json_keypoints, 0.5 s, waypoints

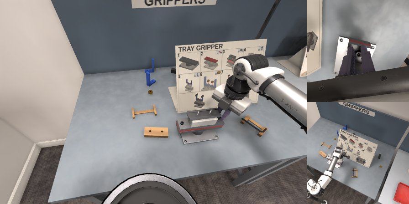R 563 -295 84, 0 0 -100, -84 -55 0, 14. Base. Camera 249 -5 528, 67 -5 -74, -7 -100 0
{"arm": {"points": [563.6, -295.7, 204.3, 577.5, -286.0, 84.3, 549.4, -304.4, 84.3]}, "base": [0.0, 0.0, 0.000]}

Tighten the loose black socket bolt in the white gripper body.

{"arm": {"points": [561.9, -296.2, 204.3, 571.1, -291.6, 84.3, 552.7, -299.6, 84.3]}, "base": [0.0, 0.1, 0.000]}
